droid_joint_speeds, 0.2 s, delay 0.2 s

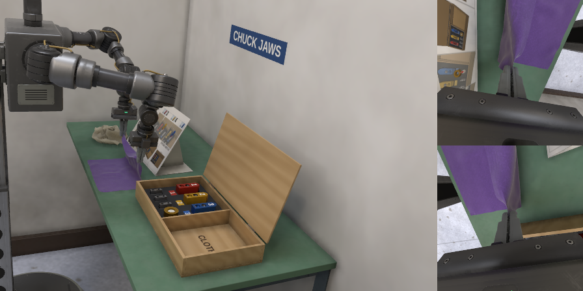R joints 83 20 -110 105 -63 -6 -98, 441 -108 131, -8 14 -99, 100 1 -8, 2. L joints 89 31 -119 111 -55 -5 -103, 437 194 133, -7 -14 -99, -100 -1 7, 2. Torso joints 922. Base. Camera -34 -1774 880, 42 84 -35, 91 -40 12

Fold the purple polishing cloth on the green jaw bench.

[-0.11, -0.01, -0.06, 0.28, -0.01, -0.36, 0.24, 1.00, -0.12, 0.05, -0.04, 0.31, 0.04, -0.43, 0.17, 0.96, 0.000, 0.000, 0.000, 0.00]
